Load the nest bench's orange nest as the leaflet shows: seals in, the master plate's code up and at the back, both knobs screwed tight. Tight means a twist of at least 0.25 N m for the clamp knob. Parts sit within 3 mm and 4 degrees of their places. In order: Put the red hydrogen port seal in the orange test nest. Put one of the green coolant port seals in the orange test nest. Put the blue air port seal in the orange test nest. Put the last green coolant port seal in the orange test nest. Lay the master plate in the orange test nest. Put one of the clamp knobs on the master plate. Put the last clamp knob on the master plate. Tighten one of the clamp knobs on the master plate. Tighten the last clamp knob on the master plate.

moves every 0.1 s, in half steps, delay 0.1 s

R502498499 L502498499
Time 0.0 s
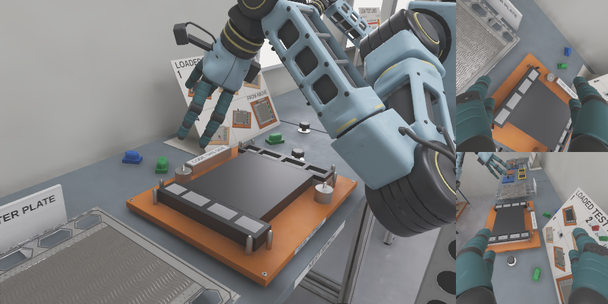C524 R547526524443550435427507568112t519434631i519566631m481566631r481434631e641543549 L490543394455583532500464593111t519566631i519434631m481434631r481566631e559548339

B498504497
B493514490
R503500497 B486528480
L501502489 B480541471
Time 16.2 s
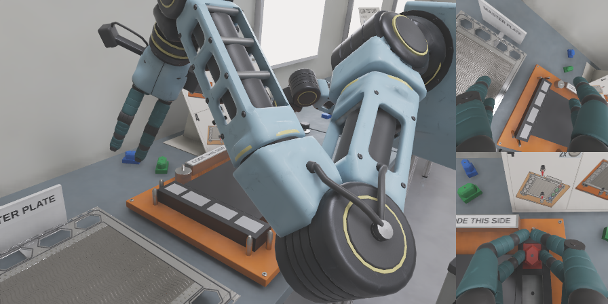C524 R520589476449577539561500579000t519489628i519505627m481517630r481483630e618570474 L470544380462583540517464592111t519566631i519434631m481434631r481566631e528548313

R503476501500496500500t500485503i500520504m500508501r500491501
R504456503500488500500t500484502i500521503m500511501r500488501
R508444511500476500500m500511501r500489501e508482532
R515450524500464500500m500507500r500494500e524480544
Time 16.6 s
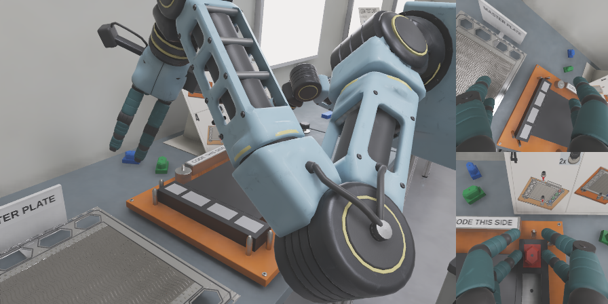C524 R520585476448577537558500582034t519474631i519524631m481525631r481475631e618569475 L470544380462583540517464592111t519566631i519434631m481434631r481566631e528548313

R526464543500458500500m500503500e546482555
R534482559500454500500e563484557
R539492570500452500500e574482555
R541496575500450500500e575478553
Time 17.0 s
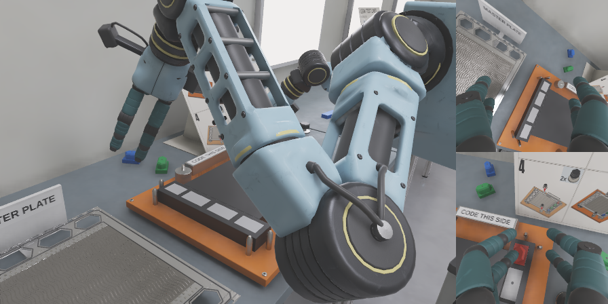C524 R523580483441577524537500593041t519471631i519528631m481529631r481471631e624566483 L470544380462583540517464592111t519566631i519434631m481434631r481566631e528548313

R541498578500450500500e570472548
R541498578501452502500
R541498578498452501500
R541498575498452501500
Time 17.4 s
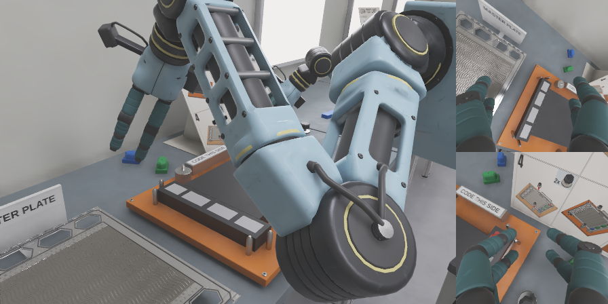C524 R529580495436577506509499600042t519471631i519529631m481529631r481471631e636562491 L470543380462583540517464592111t519566631i519434631m481434631r481566631e528548313

R541498575498452501500
R540498576500452500500
R540500576500452500500
R539506575501452502500
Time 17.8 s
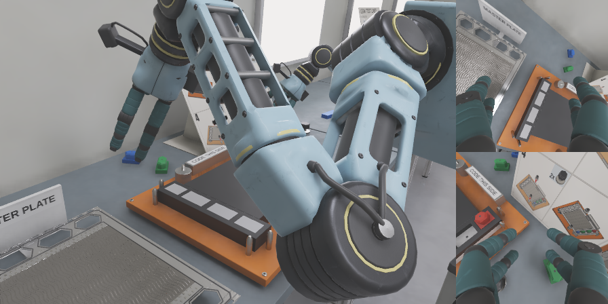C524 R536580507437577488481500598042t519471631i519529631m481529631r481471631e642557496 L470543380462583540517464592111t519566631i519434631m481434631r481566631e528548313

R536530565501456502500
R529554553501464502500
R520566532500478500500
R511562517
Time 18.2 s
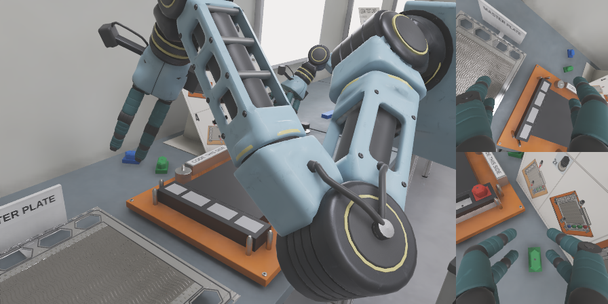C524 R541585518441576473458500591042t519471631i519529631m481529631r481471631e641554498 L471543380462583540517464592111t519566631i519434631m481434631r481566631e528548313

R505542504
hold
hold
R504500498500500500500
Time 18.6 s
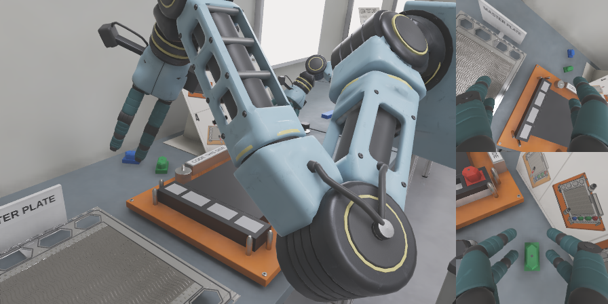C524 R542592519442577472456500590042t519471631i519529631m481529631r481471631e640556497 L470543380462583540517464592111t519566631i519434631m481434631r481566631e528548313

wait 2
R503518501t500502499i500497499m500496499r500503499
R503534501t500506499i500492498m500491498r500509498
R504544500t500502500i500498500m500497500r500502500
R504540500t500504499i500494499m500494499r500506499
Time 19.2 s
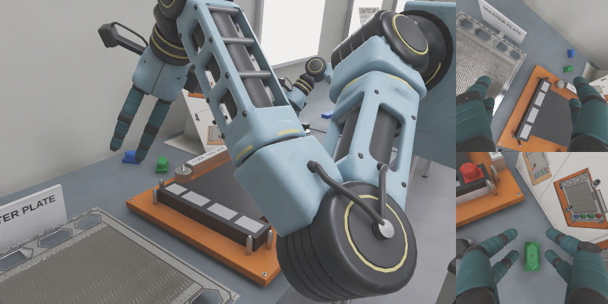C524 R542595519442577471456500590037t519473630i519526630m481526631r481474630e640556496 L470543380462583540517464592111t519566631i519434631m481434631r481566631e528548313

R504526500t500499501i500502501m500502501r500498501
hold
R502502499
hold
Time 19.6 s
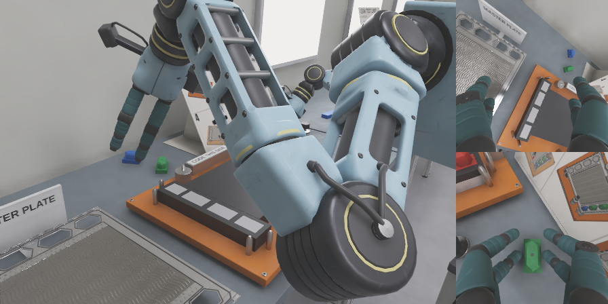C524 R542600519442577471456500590034t519474631i519524630m481524631r481475631e640558495 L470543380462583540517464592111t519566631i519434631m481434631r481566631e528548313

Rm500501500
hold
R502500499t500513500i500489500m500488500r500512500
hold
Rt500509500i500489500m500489500r500511500
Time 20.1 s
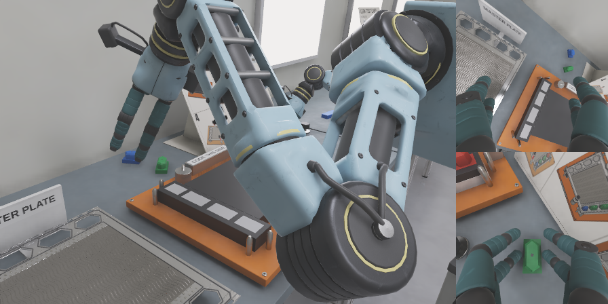C524 R542600519442577472456500590025t519480632i519521631m481521631r481479631e640558495 L470544380462583540517464592111t519566631i519434631m481434631r481566631e528548313

Rt500504500i500495500m500499500r500501500
R503498501t500502499i500499499m500496498r500503498
Rt500505498i500496498m500491497r500509497
R502486499500502500500t500507497i500491496m500485495r500514495
R502468499500506500500t500507497i500490496m500484494r500515495
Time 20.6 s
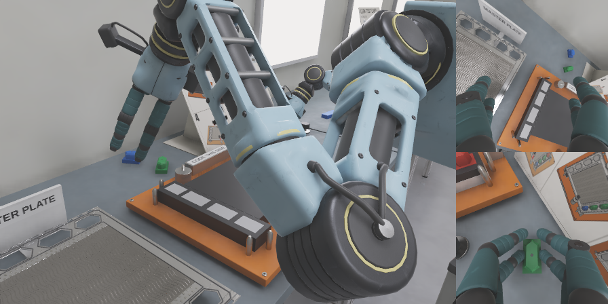C524 R542600519442577472456500590010t519488631i519514630m481518632r481482631e640558495 L470544380462583540517464592111t519566631i519434631m481434631r481566631e528548313

R504444498500514500500
R504420498500524500500
R505408488500536500500t500499500i500501500m500489496r500511496
R504406475501542502500t500496502i500506502m500494498r500506498
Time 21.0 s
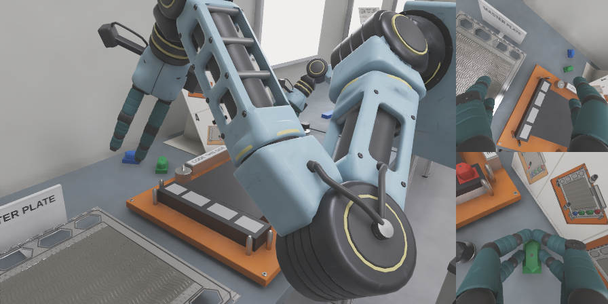C524 R542593519441577476462500593000t519493628i519507627m481517631r481483631e642557496 L470544380462583540517464592111t519566631i519434631m481434631r481566631e528548313

R504422454500546500500e541492505
R506444428500546500500t500501500i500500501m500489496r500511496
R506468403498548501500t500505498i500493498m500485494r500515495
R507486384498548501500i500493497
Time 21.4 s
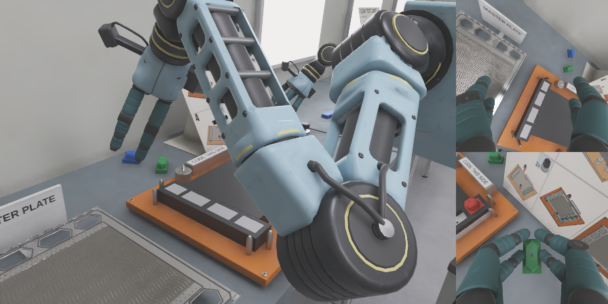C524 R543579513437577492487499599005t519490630i519511629m481517631r481482631e649555497 L471543380462583540517464592111t519566631i519434631m481434631r481566631e528548313

R507494375499548503500
R507496371499548503500t500499500i500501500m500489496r500510496
R507498371498548501500t500496501i500505502m500494498r500506498
R507498371498548501500i500505502
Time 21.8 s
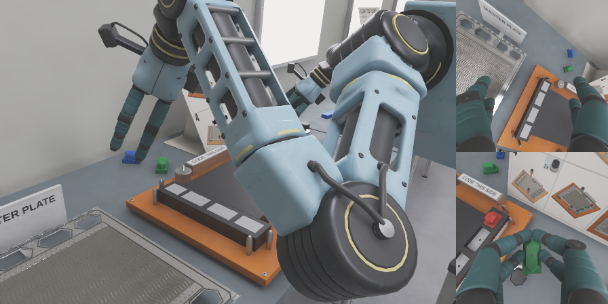C524 R544578494437577510514499599000t519493629i519507628m481517631r481483631e650561493 L471543380462583540517464592111t519566631i519434631m481434631r481566631e528548313

R505498372498548501500t500501500i500499500m500489496r500511496
R505498372500548500500t500504498i500494497m500485494r500515494
R506502378500548500500e412540432
R508510386500544500500r500515495e419532431
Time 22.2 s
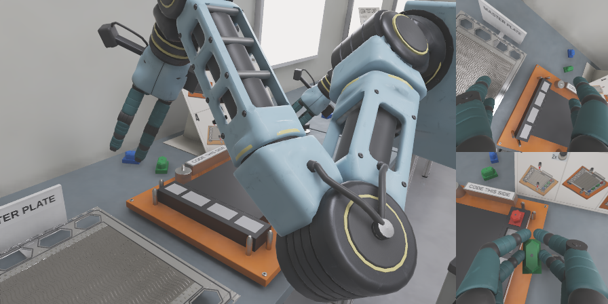C524 R544577473441576526541500591000t519492629i519508628m481517631r481482631e640569484 L470544380462583540517464592111t519566631i519434631m481434631r481566631e528547313

R507522409500534500500t500499501i500501501m500489497r500511497e442524440
R505536443500522500500t500496502i500505502m500494498r500506498e473518460
R503536473i500505502r500506498
R504526491t500501500i500499500m500489496r500511496
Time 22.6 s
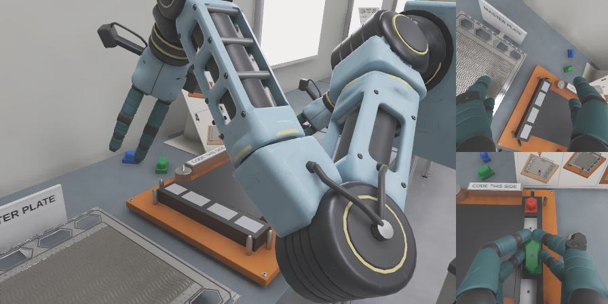C524 R545580457448576539560500580000t519492629i519508628m481517631r481482631e630574474 L470544379462583540517464592111t519566631i519434631m481434631r481566631e528547313

Rt500505498i500494497m500485494r500515494
hold
Ri500496498r500515495
Rt500499501i500501501m500489497r500511497
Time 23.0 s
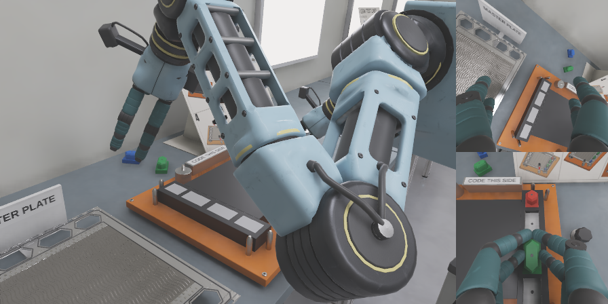C524 R545584456449576539561500579000t519493628i519507627m481517631r481483631e631575473 L471543380462583540517464592111t519566631i519434631m481434631r481566631e528547313

Rt500496501i500505502m500494498r500506498
Rt500496501i500505502r500506498
Rt500500499i500499500m500489496r500511497
R504500500t500504498i500494497m500485494r500515494
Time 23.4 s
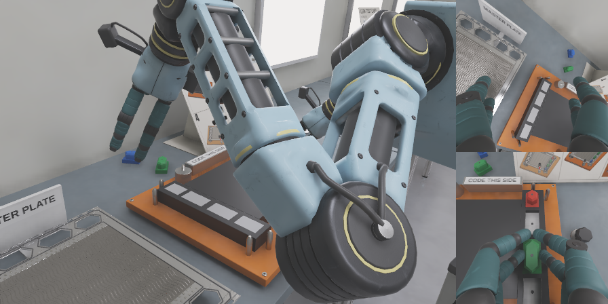C524 R545584456449576539561500580004t519490629i519510629m481517631r481482631e631575473 L470544380462583540517464592111t519566631i519434631m481434631r481566631e528547313

hold
Ri500496498
Rt500502500r500514495
Rt500496502i500506502m500494498r500506498
hold
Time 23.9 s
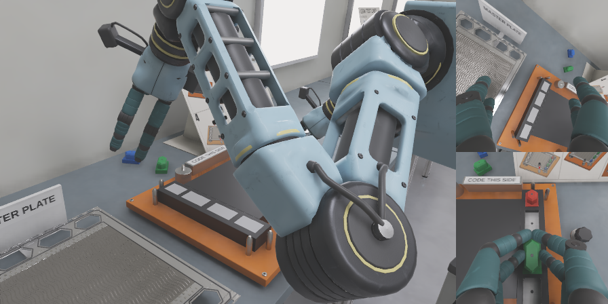C524 R545584456449576539561500580000t519493628i519507627m481517631r481483631e631575473 L470544380462583540517464592111t519566631i519434631m481434631r481566631e528547313

Rt500498500i500502501m500491497r500509497
R503502501t500504498i500495498m500486495r500514495
R501508502500502500500i500493498m500485495r500515495
R501512502
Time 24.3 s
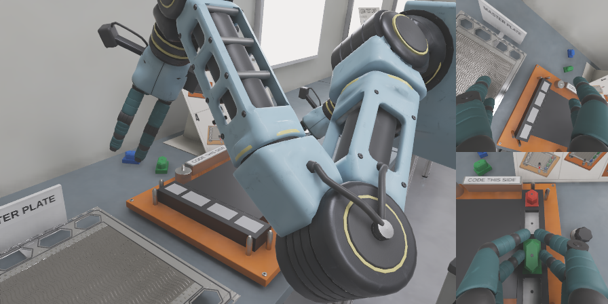C524 R545584456449576539561500580003t519491629i519510628m481517631r481483631e631575473 L470544380462583540517464592111t519566631i519434631m481434631r481566631e528547313

R500514500
R502514499t500498501i500502501m500490497r500509497
R502514499t500496502i500506502m500493498r500506498
R504514500
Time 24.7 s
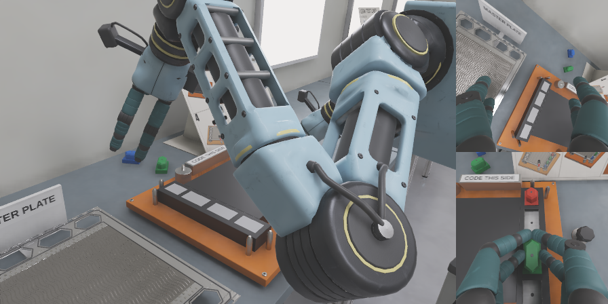C524 R545586456449576540561500579000t519493628i519507628m481517631r481483631e632575472 L470544380462583540517464592111t519566631i519434631m481434631r481566631e528547313

R503514501t500501500i500499500m500488496r500511497
R501514502t500505498i500493497m500485494r500515495
R499512503
hold
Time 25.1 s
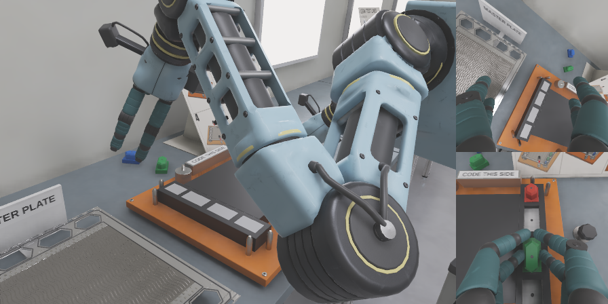C524 R545588456449576540561500579000t519492629i519508628m481517631r481483631e633576472 L471543379462583540517464592111t519566631i519434631m481434631r481566631e528547313

Ri500497499
Rt500496501i500506502m500494498r500506498
hold
Rt500497501
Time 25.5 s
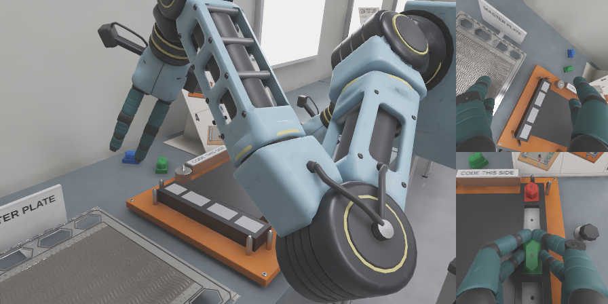C524 R545589456449576540561500579000t519493628i519507628m481517631r481482631e633576472 L470544380462583540517464592111t519566631i519434631m481434631r481566631e528547313

Rt500502500i500497499m500488496r500511496
Rt500505498i500492497m500485494r500515494 L503498505503502501500
L505498518509504500500
Rt500503499i500496498m500485495r500515495 L509498536519508497500e503506501
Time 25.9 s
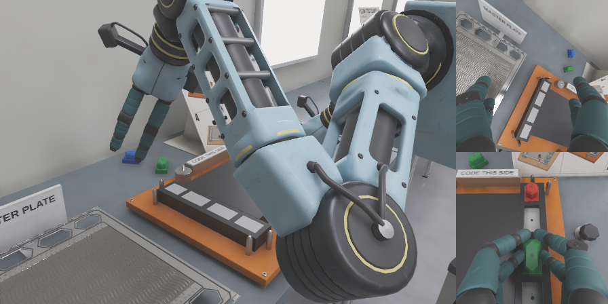C524 R545589456449576540561500579000t519492629i519508628m481517631r481483631e633576472 L470544380462583540517464592111t519566631i519434631m481434631r481566631e528548313

Rt500498501i500502501m500490497r500509497 L512494555531512494500e505508502
Rt500496502i500506502m500494498r500506498 L517490573544516489500e508510502
L522480590559518486500e512516505
Rt500501500i500499500m500488497r500511497 L526464602573518483500e516520507
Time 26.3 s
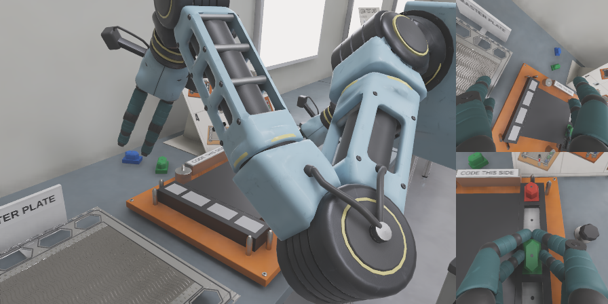C524 R545589456449576540561500579001t519492629i519508628m481517631r481482631e633576472 L472543388467577554521450584111t519566631i519434631m481434631r481566631e529549314

Rt500505498i500493498m500485495r500515495 L526446606586516478500e518524508
Ri500493497 L521426600598510471500e519528510
L509406586610502463500e523532513
L490388565619492451500e524534514
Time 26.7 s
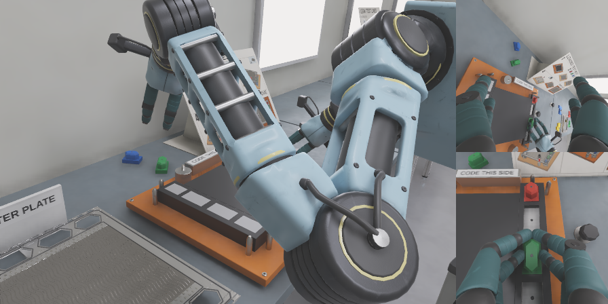C524 R545589456449576540561500579000t519493629i519507628m481516631r481482631e633576472 L476535406482549585519417552111t519566631i519434631m481434631r481566631e530551315

Rt500496501i500506502m500494498r500506498 L465378535626482435500e525532516
L439374501634474411500e522530515
L414382468638472381500e519526514
Rt500502499i500497499m500489496r500512496 L391408439641478350500e511520512
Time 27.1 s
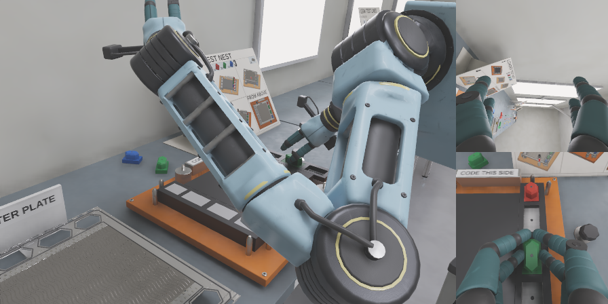C524 R545589456449576540561500579003t519491629i519510629m481517631r481482631e633576472 L472514415481490598485402487111t519566631i519434631m481434631r481566631e533556317

Rt500505498i500492497m500485494r500515495 L371458423642488326500
L363528420639492312500e503514510
Ri500496498r500515495 L368604433636494300500e498514513
Rt500498501i500502501m500491497r500510497 L389664460636496291500e486514517
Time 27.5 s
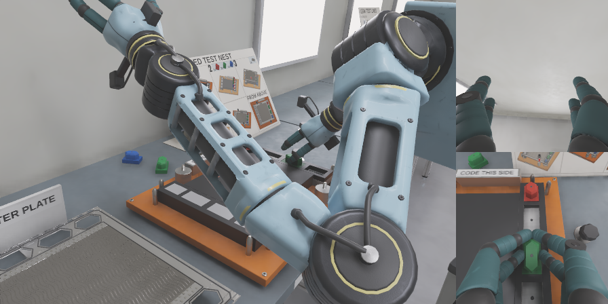C524 R545589456449576540561500579000t519493628i519507628m481516631r481482631e633576472 L451503404442456569430484431111t519566631i519434631m481434631r481566631e534558318

Rt500496502i500506502m500494498r500506498 L423684492636496295500e469516526
Ri500505502 L453664519632490316500e450514534
Rt500501500i500499500m500489497r500512497 L477628533623482341500e440510540
Rt500505498i500493497m500485495r500515495 L492596539611472361500e435504540
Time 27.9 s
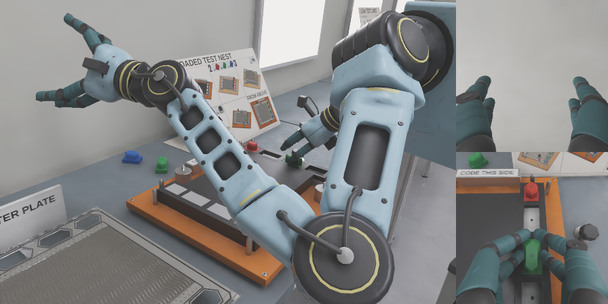C524 R545589456449576540561500579004t519490630i519511629m481517631r481482631e633576472 L434531399412501548483593467111t519566631i519434631m481434631r481566631e531561322

L504576537598464375500e437498539
L514564533586458387500e438494536
Rt500498501i500502501m500490497r500510497 L524554530573454396500e443490534
Rt500496501i500506502m500494498r500506498 L528544526562452405500e448488531
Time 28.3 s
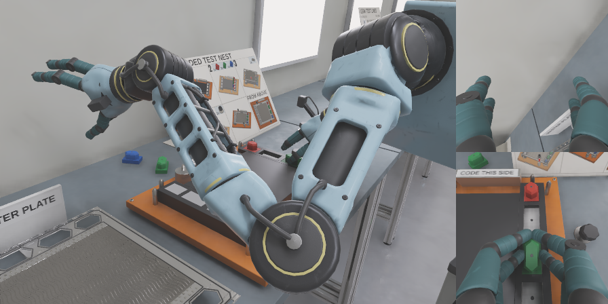C524 R545589456449576540561500579000t519493628i519507627m481516631r481482631e633576472 L433547405420539545554579528111t519566631i519434631m481434631r481566631e521561329

L531536519550454416500e455486529
Rt500501499i500499499m500489496r500512496 L533528514539456426500e459486525
Rt500505498i500493497m500485494r500515494 L533522509532458437500e466488521
L529514507524462448500e471488518
